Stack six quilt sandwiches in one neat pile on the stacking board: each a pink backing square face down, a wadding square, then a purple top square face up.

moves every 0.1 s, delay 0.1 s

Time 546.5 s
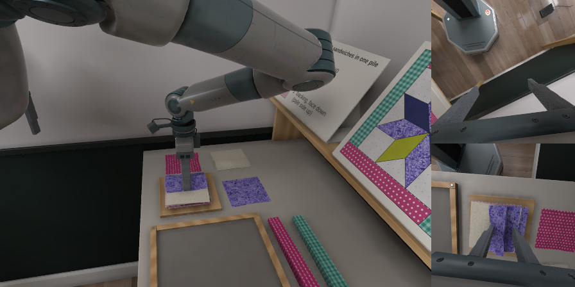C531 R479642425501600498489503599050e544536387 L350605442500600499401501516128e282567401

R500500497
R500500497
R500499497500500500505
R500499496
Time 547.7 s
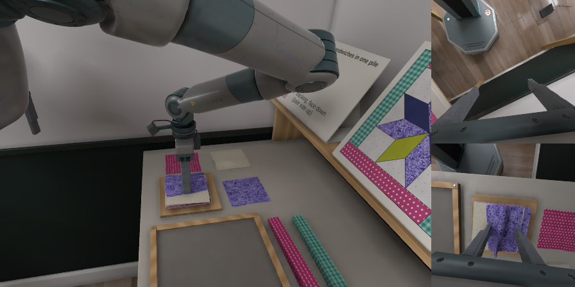C531 R479642423501600498489502599061e545536385 L350605442500600499401501516128e282567401

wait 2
R500500498500500500503
R500500498500500500506
R500500497
R500500497501500500509
R500500496
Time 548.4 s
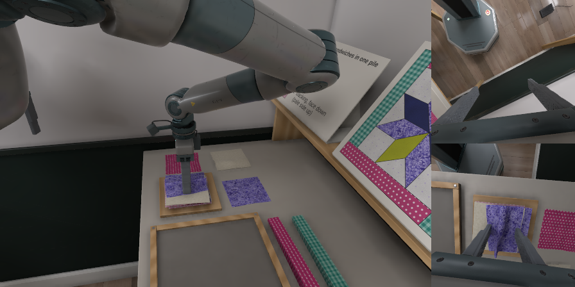C531 R479642422501600499489502599070e545536385 L350605442500600499401501516128e282567401

R500500497500500500503
R500500497500500500500
R500500497500500500503
R500500497
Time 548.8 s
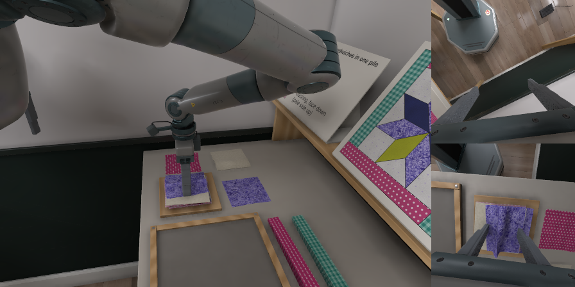C531 R479642421501600499489501599076e545536384 L350605442500600499401501516128e282567401

R500500496500500500503
hold
R500500497500500500503
R500500497
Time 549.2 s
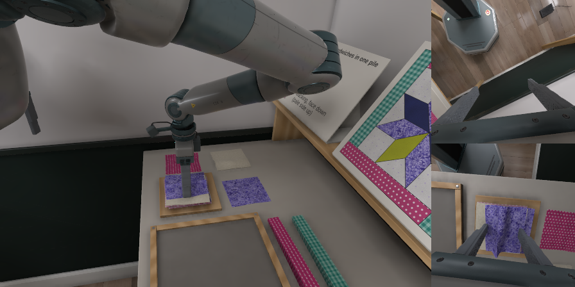C531 R479642421501600499489501599082e545536384 L350605442500600499401501516128e282567401

R500499497500500500503
R500499497
R500499497
hold
